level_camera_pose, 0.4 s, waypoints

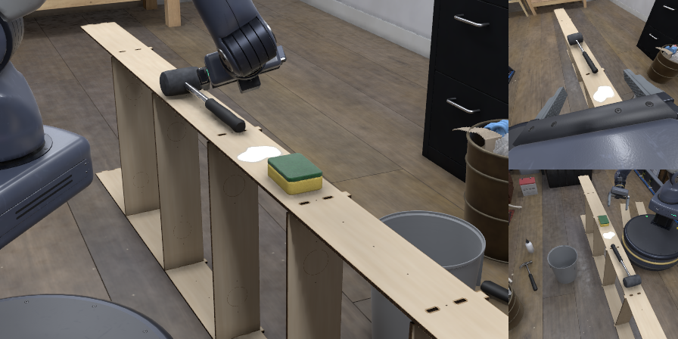R -30 398 1279, -7 46 89, 95 -23 19, 110. Camera 1078, -1 41 91, 100 1 0
R492599570493546589595477519110

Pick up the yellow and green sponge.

R498604567496570571580459544110
